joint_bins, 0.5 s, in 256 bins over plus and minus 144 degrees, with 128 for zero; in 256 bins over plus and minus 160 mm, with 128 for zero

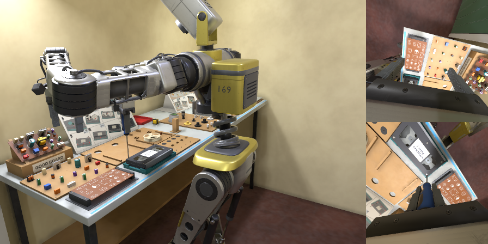R joints 87 -12 -91 86 -93 89 -144, 316 148 967, 0 0 -100, -89 46 0, 25. L joints 70 86 -57 119 95 -102 -58, 335 383 1043, 0 0 -100, 100 0 0, 110. Torso joints 440. Base. Camera -421 881 1304, 52 -80 -30, -84 -54 -2

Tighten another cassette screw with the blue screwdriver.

127 128 128 128 127 128 159 35 128 128 128 128 128 128 128 255 128 128 128 128
